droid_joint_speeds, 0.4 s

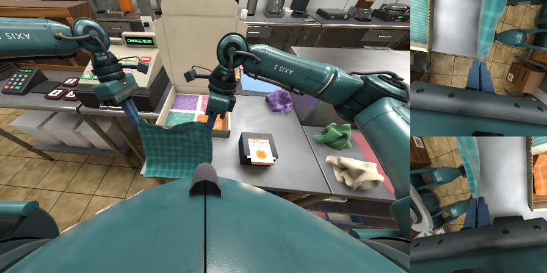R joints 82 24 -76 102 -78 92 -4, 378 -10 183, -23 22 -95, 96 -9 -26, 2. L joints 119 49 -120 102 -55 83 -51, 405 214 196, -27 -18 -95, -96 10 26, 2. Torso joints 436. Base. Head 0 52. Camera 105 0 496, 62 0 -79, 0 -100 0

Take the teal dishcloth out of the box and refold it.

[-0.06, -0.01, -0.07, -0.19, -0.16, -0.06, -0.23, 1.00, -0.17, -0.14, 0.01, -0.23, -0.09, -0.12, -0.12, 1.00, 0.000, 0.000, 0.000, 0.000, 0.00, 0.00]
